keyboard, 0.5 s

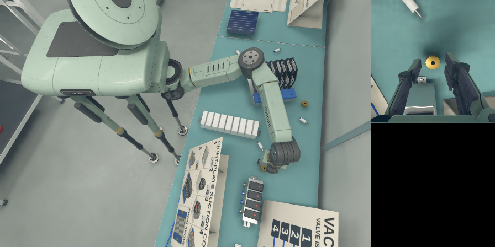R 234 898 157, 0 100 0, 93 0 -36, 44. Base. Camera 947, -12 91 39, 99 13 0

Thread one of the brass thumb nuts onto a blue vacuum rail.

> a1 f10 s3
